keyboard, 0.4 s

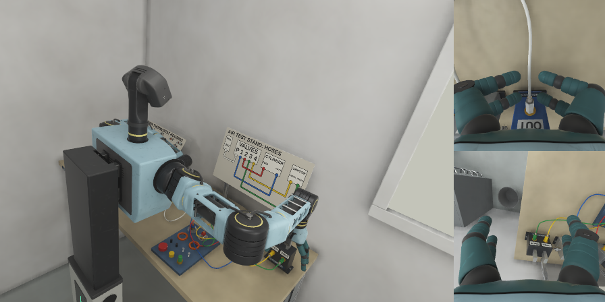R 307 638 671, -1 100 0, -86 0 50, 112, tips 19 -66 131, 19 66 131, -19 66 131, -19 -66 131. L -125 809 1162, 2 100 2, -73 0 68, 22, tips 19 19 109, 19 -19 109, -19 -19 109, -19 19 109. Base. Camera 856, 6 39 92, 99 -15 0

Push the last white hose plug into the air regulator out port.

R> x1 L> a5 r44 s1
